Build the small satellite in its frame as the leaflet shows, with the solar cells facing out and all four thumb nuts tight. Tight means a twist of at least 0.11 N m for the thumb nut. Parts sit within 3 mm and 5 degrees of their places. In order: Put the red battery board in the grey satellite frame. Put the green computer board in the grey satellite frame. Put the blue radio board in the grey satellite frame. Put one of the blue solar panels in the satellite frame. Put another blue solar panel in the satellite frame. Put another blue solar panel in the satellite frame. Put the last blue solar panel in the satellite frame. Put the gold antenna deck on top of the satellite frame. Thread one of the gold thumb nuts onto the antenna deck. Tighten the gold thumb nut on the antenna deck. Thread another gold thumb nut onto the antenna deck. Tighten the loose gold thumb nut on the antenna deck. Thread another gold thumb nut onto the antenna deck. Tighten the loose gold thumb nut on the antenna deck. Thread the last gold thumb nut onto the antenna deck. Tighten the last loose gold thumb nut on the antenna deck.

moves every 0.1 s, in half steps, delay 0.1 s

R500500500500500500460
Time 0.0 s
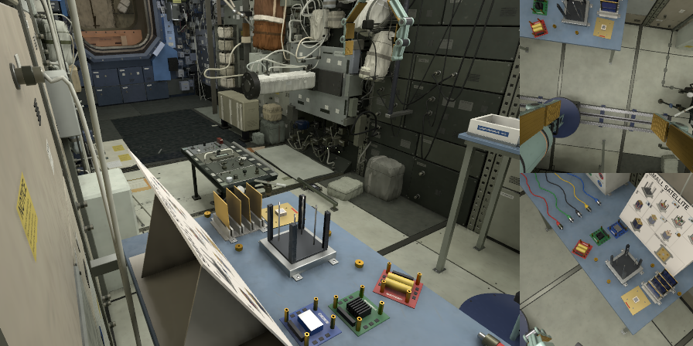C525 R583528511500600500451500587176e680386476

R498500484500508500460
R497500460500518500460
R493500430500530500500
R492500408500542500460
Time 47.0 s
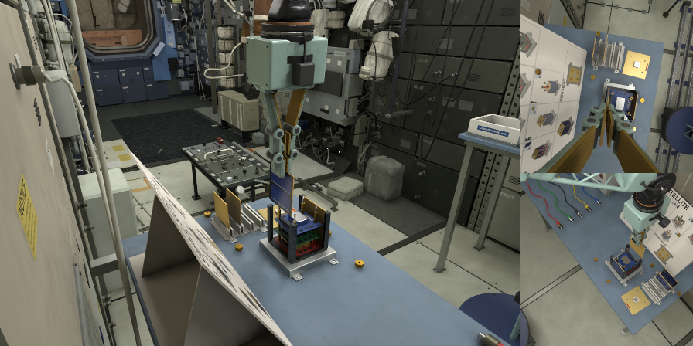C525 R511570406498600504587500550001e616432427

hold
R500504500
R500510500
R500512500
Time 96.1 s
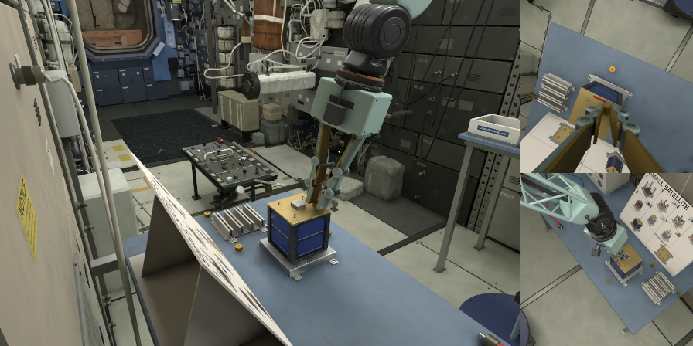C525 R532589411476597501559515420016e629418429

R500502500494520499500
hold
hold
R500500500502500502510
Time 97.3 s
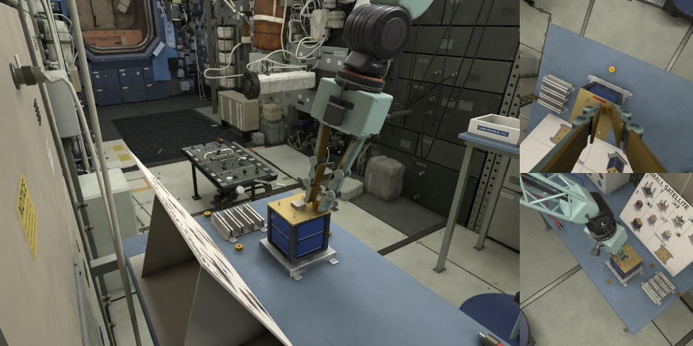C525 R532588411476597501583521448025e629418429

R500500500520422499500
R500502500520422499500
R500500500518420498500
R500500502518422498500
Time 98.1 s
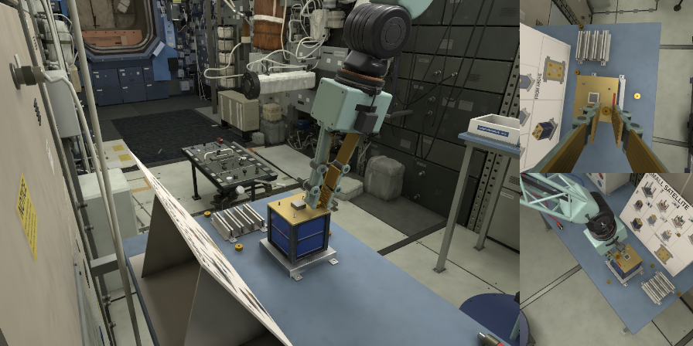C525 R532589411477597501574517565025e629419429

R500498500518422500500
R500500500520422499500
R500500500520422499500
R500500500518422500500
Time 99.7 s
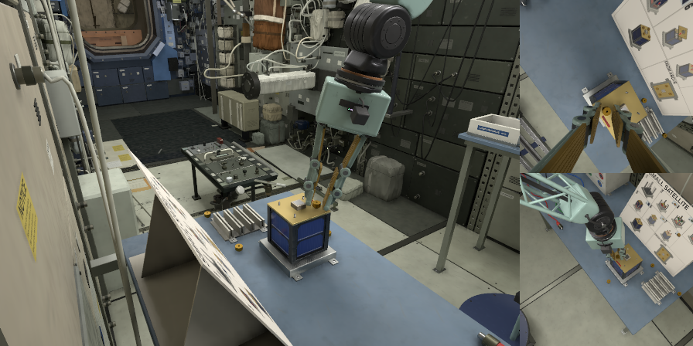C525 R532588411477597501403477502025e629418429

R500500500520422501500
R500500500520422499500
R500500500518422500500
R500500500518420500500
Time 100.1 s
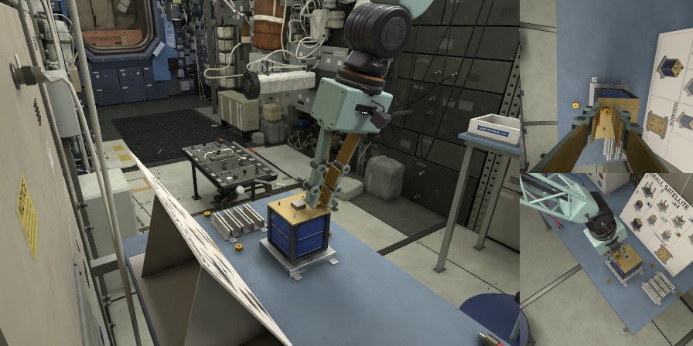C525 R532588411476597501420481443025e629418429

R500500500520420499500
R500502500520422499500
R500502500518422500500
R500500500514442498500
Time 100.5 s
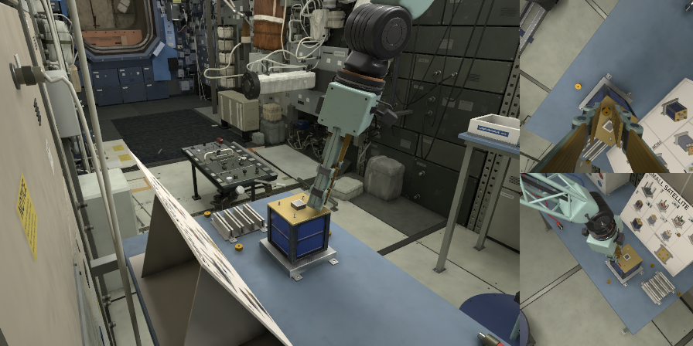C525 R532589411476597501473494404025e629418429

R500500500506476499500
hold
R500500500500502500488
R500500500
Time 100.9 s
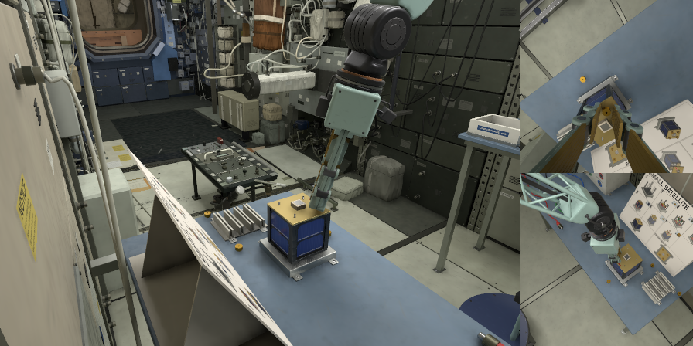C525 R532589411477597501478496403021e629419429

R500500500500500500500
hold
hold
R498500500494522501496
R498500500486554502500
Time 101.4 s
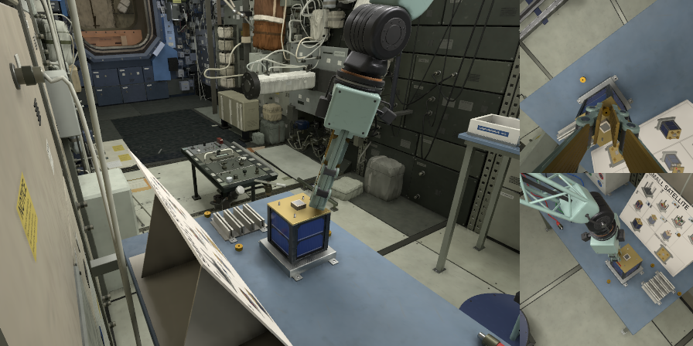C525 R532589411477597501472494404016e629419429

R498500500482574500500
R500498500480578501500
R500500500480578503500
R500500502482580502500
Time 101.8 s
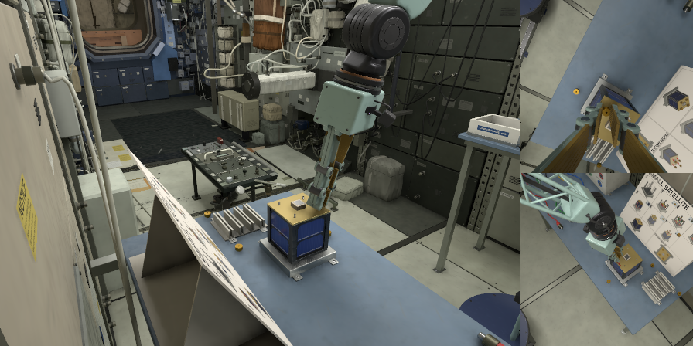C525 R532589411477597501429484431017e629419429

R500500502482580500500
R500500500480578499500
R500500500480578503500
R500500502482580502500
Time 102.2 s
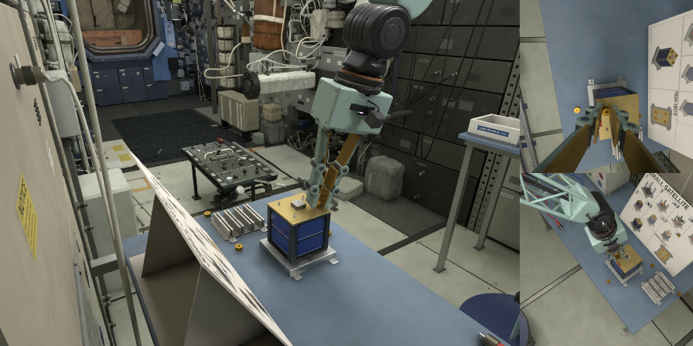C525 R532589411476597500403476494017e629418429

R500500502482580500500
R500500500480578499500
R500502500478578501500
R500502500480580503500
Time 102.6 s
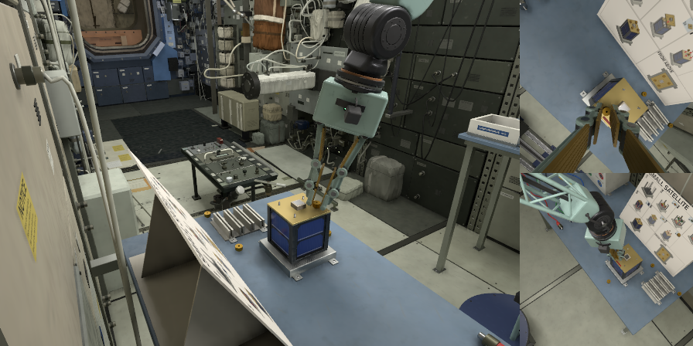C525 R532589411477597500414480547017e628419429

R500502502482580502500
R500502500482580498500
R500502500480580499500
R500502500480578501500
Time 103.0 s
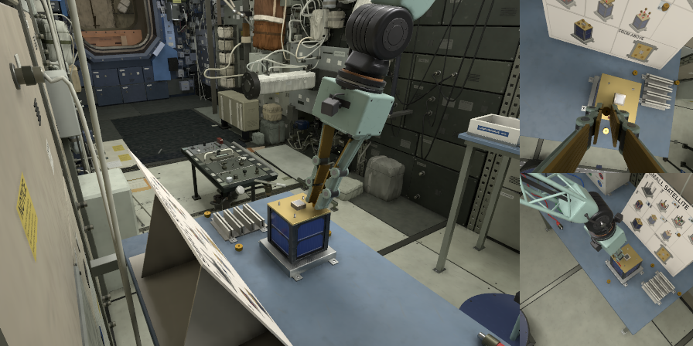C525 R532589411477597501464490593016e628419429

R500500500480578503500
R500500500480580499500
R500500500480580499500
R500502500480580503500
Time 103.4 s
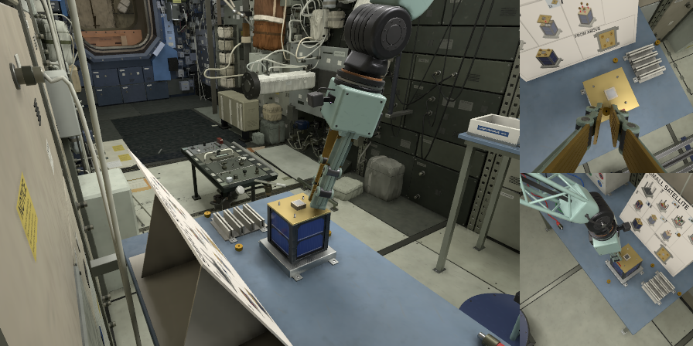C525 R532589411477597501517503599016e628419429

R500500500482578502500
R500500500480578501500
R500500500478580499500
R500500500480580501500
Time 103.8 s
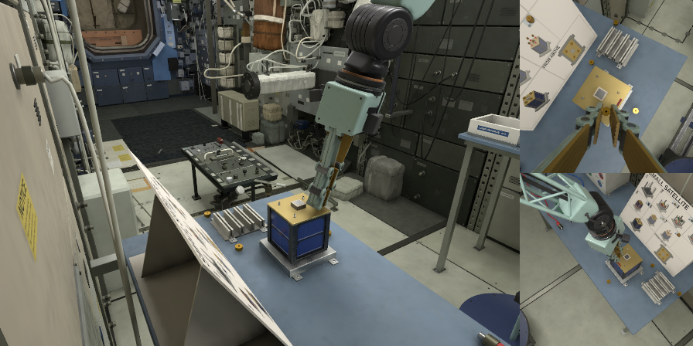C525 R532589411477597501570516570016e628419429

R500500500482578502500
R500500500480578501500
R500500500478578501500
R500502500480580501500
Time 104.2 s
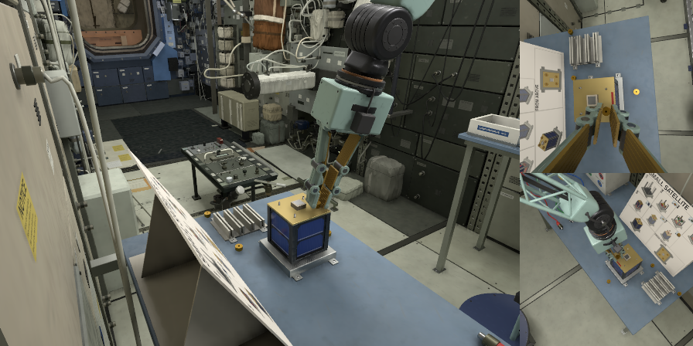C525 R532589411477597500597523508017e628419429

R500502500482580502500
R500502500482578502500
R500502500478578501500
R500502500480580499500
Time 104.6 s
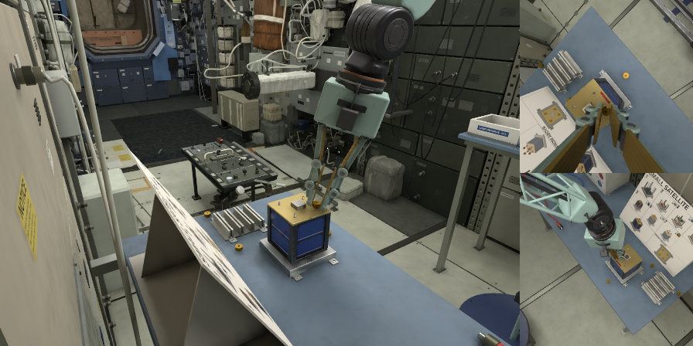C525 R532589411476597501586522455017e629418429

R500502500482580500500
R500502500486562502500
R500502500492530501500
hold
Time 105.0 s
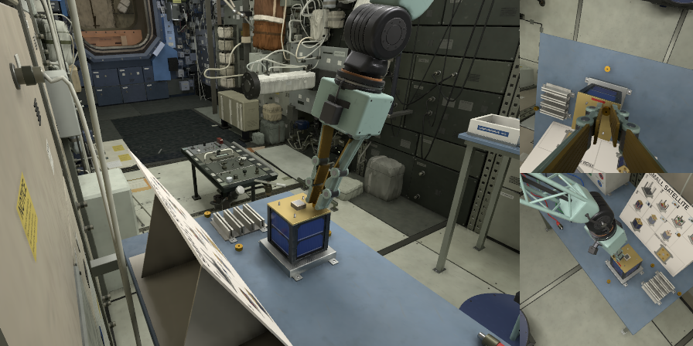C525 R532589411476597501552514416016e629418429

hold
R500500500500500500510
R500500500500500500509
hold
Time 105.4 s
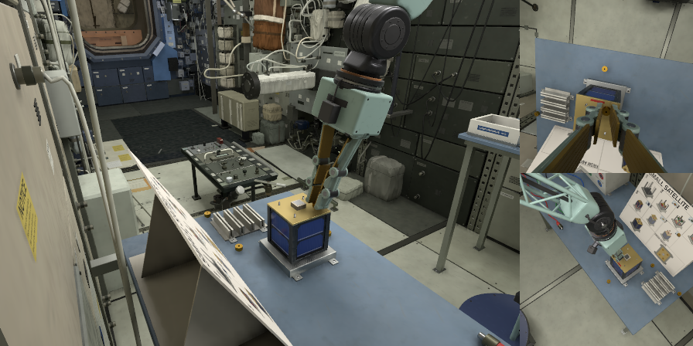C525 R532589411477597501551513415018e628419429

hold
R500500500502496502500
R500500500508470501500
R502498500514438500500
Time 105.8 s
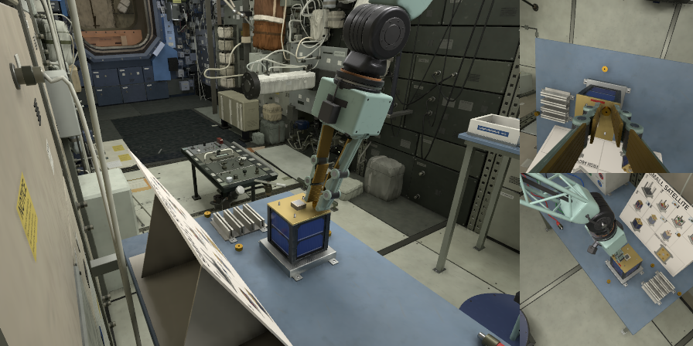C525 R532589411476597501555514418025e629419429

R500498500518422500500
R500500500520420499500
R500502500520422497500
R500500500520422497500
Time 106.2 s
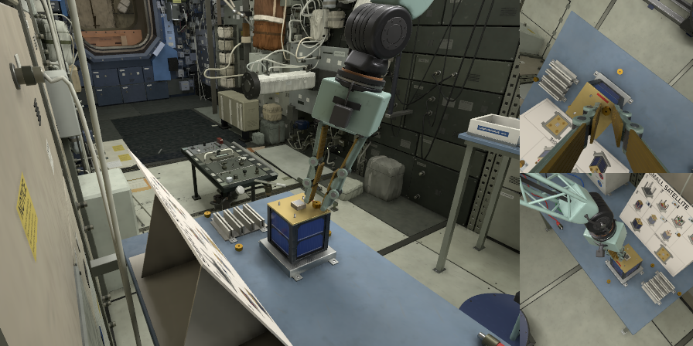C525 R532589411476597501590522464025e629419429

R500498500518422500500
R500500500518422500500
R500500502518422500500
R500502500520420499500
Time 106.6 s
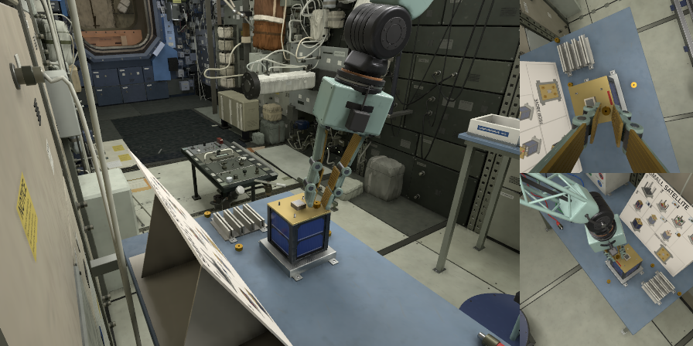C525 R532589411477597501594523524025e629418429

R500500500520420499500
R500500498518422500500
R500500500518422500500
R500500502520422499500
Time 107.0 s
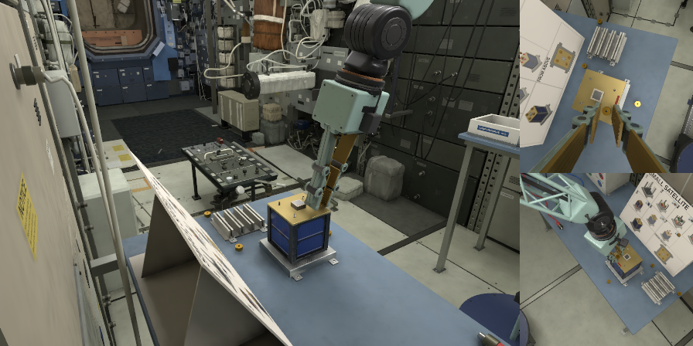C525 R532589411476597501556513582025e629418429

R500500500520422499500
R500500500520422497500
R500500500520422497500
R500500500518422500500
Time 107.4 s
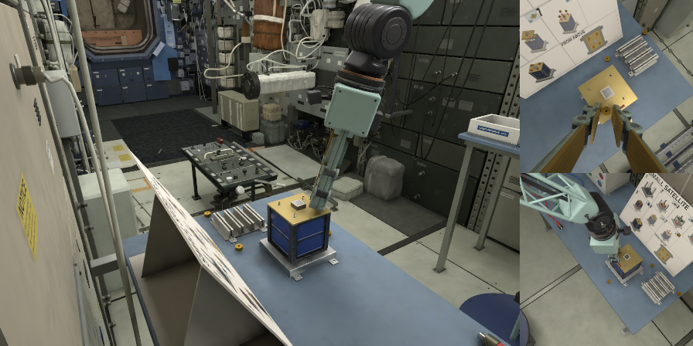C525 R532589411477597501500499600025e629419429

R500500500518420500500
R500500500518420500500
R500500500518422500500
R500498500520422499500
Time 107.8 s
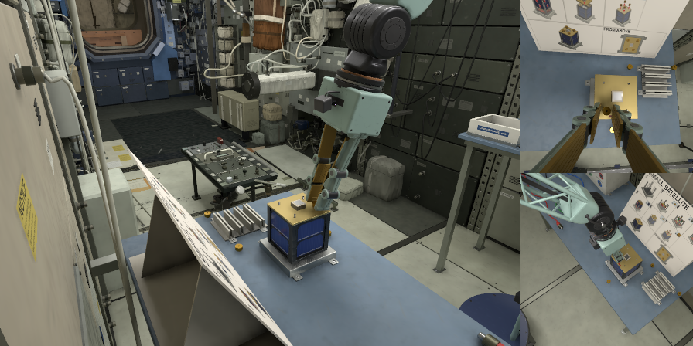C525 R532589411477597501449487585025e629418429

R500500500520422499500
R500502500518422500500
R500500500518420500500
R500500500520420499500
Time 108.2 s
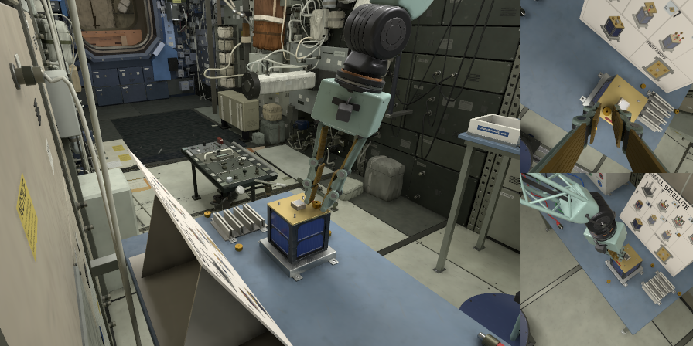C525 R532588411476597501408477531025e629418429

R500500500520422499500
R500500500518422500500
R500500500518422500500
R500500500520422499500
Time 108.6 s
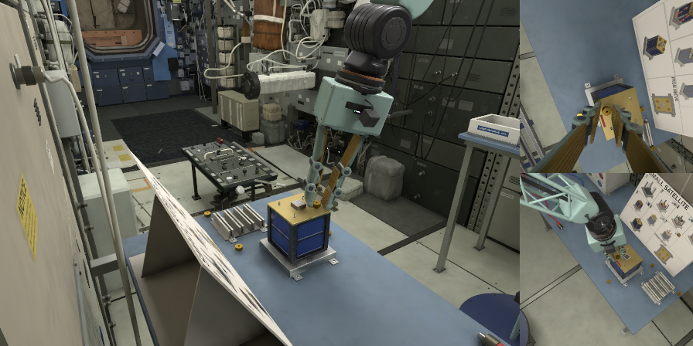C525 R532589411476597501405477477025e629418429

R500500500520422499500
R500500500518422500500
R500500500518422500500
R500500500518422500500
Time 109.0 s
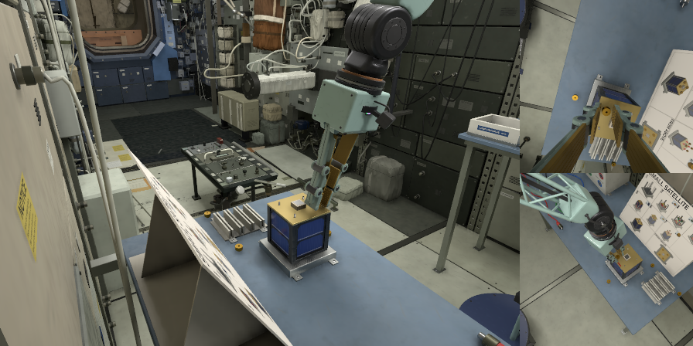C525 R532589411476597501442486420025e629418429

R500502500520422499500
R500502502514446498500
R500500500506478499500
hold
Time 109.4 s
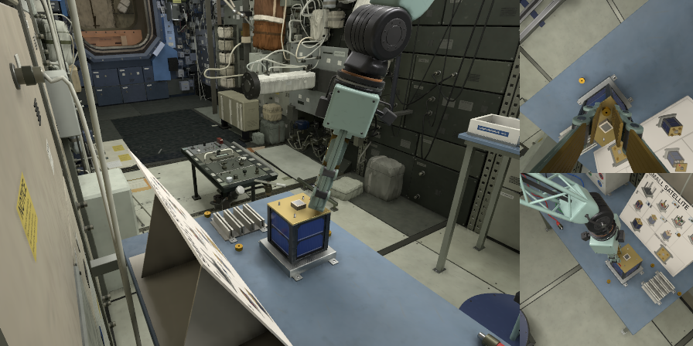C525 R532589411477597501478496403025e629419429

R500500500500500500488
R500500500
hold
hold
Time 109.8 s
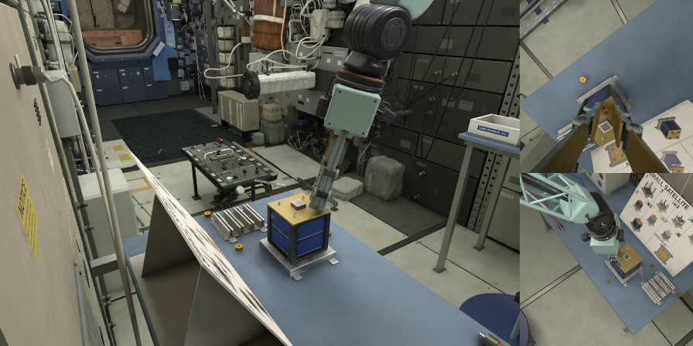C525 R532589411477597501478496402016e628419429

R500500500498502500500
R500500500492524501500
R500500500486556500496
R500500500482576500500
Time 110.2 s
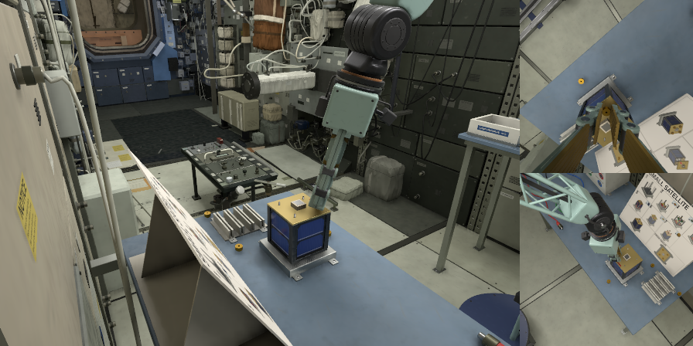C525 R532589411477597501459491409016e628419429

R500500500480580501500
R500500500480578503500
R500500500480578501500
R500500500482580500500
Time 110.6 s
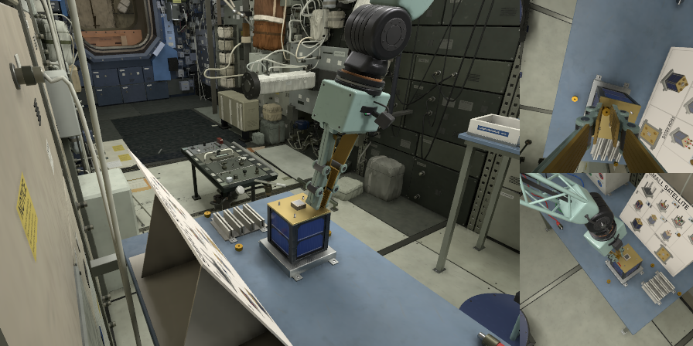C525 R532589411477597501415480451017e629419429

R500500502482578500500
R500500500480578503500
R500500500478580501500
R500500500480580501500
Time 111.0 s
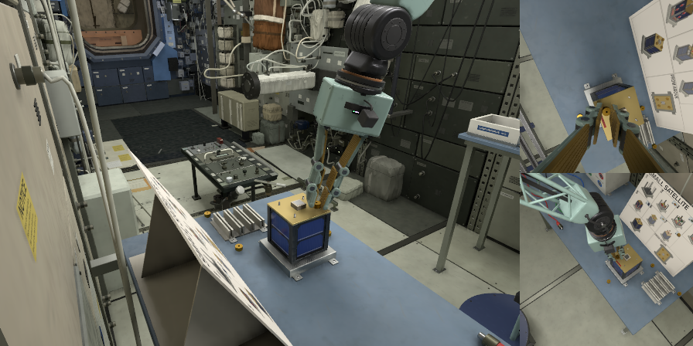C525 R532589411477597500405477520017e629419429

R500500502484578500500
R500500500482578500500
R500500500480578501500
R500502500480578501500
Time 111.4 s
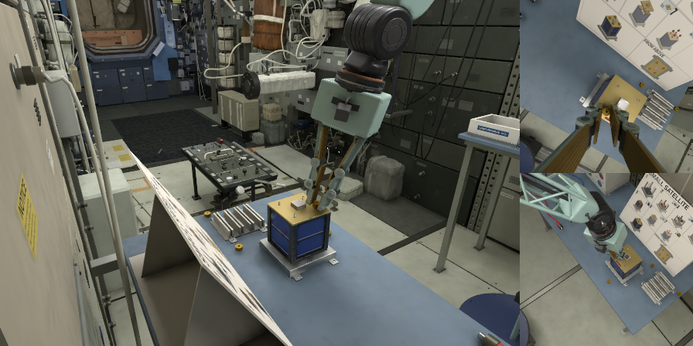C525 R532589411477597501433484573016e628419429

R500502500482580502500
R500502500480580501500
R500500500480578499500
R500500500480578499500
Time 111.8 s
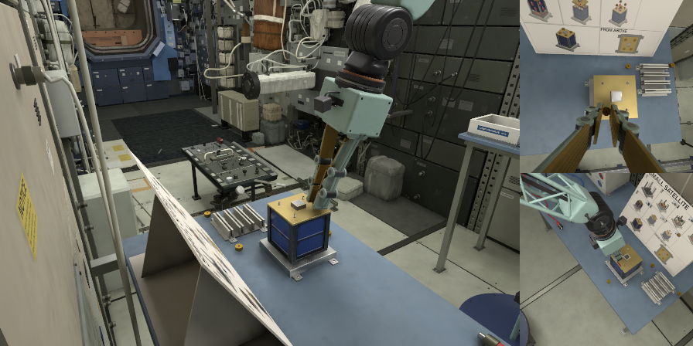C525 R532589411477597501480495598016e628419429

R500502500482580502500
R500500500482580502500
R500500500480578501500
R500500500478578499500
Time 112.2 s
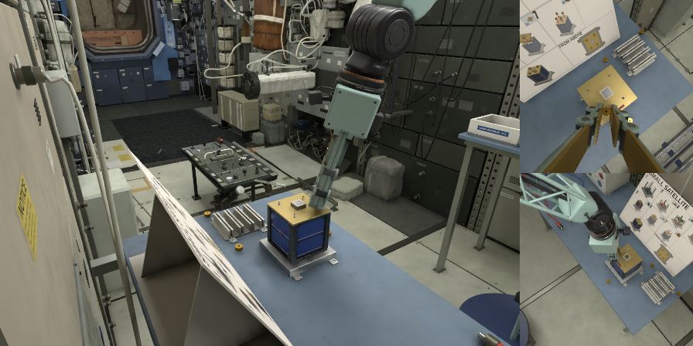C525 R532589411477597501546510588016e628419428

R500500500478580503500
R500500500480580503500
R500500500482578500500
R500500500480578499500
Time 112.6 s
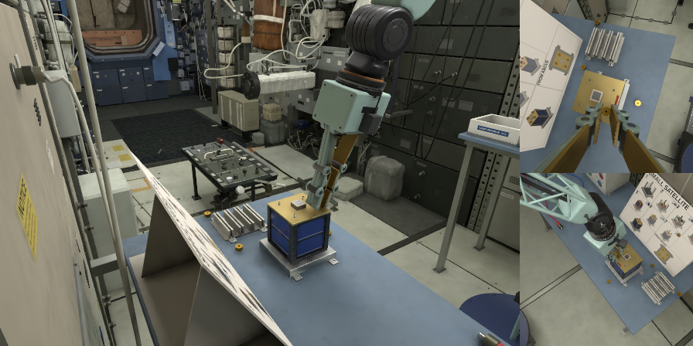C525 R532589411476597502584520551017e629419428

R500500500480580501500
R500500500480580503500
R500500500482578502500
R500500500480578501500
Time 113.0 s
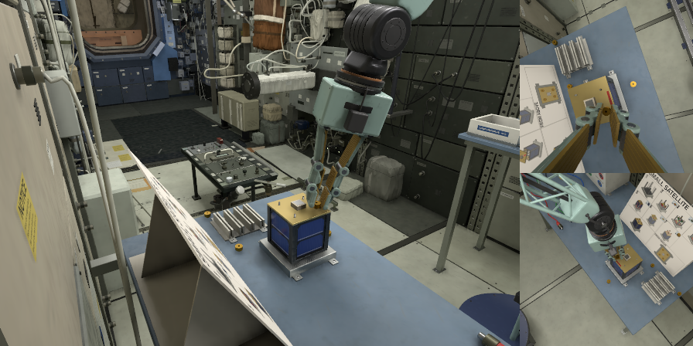C525 R532589411476597502597524490017e629419428

R500500500478578501500
R500502500480578501500
R500502500482580502500
R500502500482580500500
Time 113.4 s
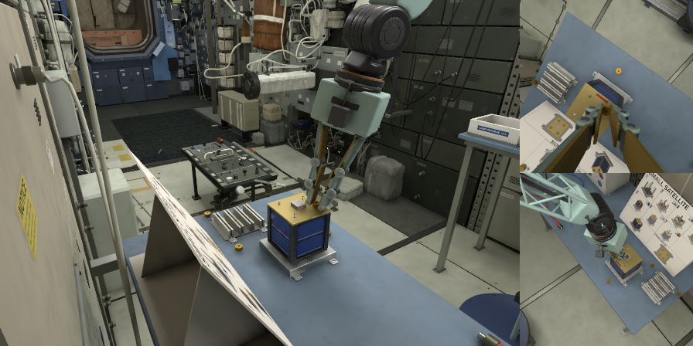C525 R532589411476597501567518428016e629419429

R500502500484560500500
R500502500492526499500
R500502500500506500500
hold
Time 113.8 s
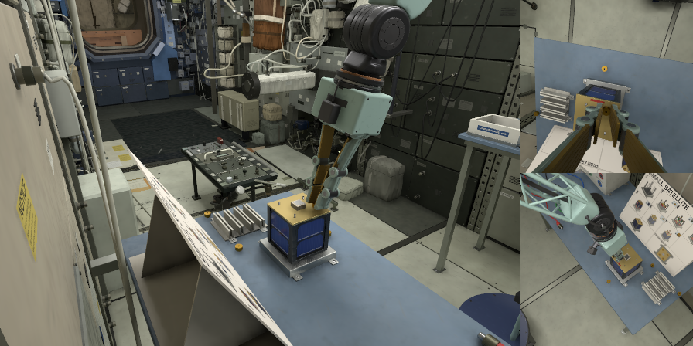C525 R532589411477597500551513415016e628419429

hold
hold
R500500500500500500510
R500500500500500500509
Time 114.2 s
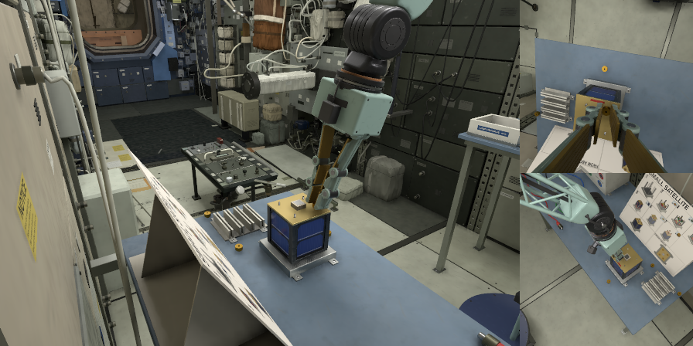C525 R532589411477597501551513415016e628419429

hold
hold
R500500500504482499500
R500500500512450500500
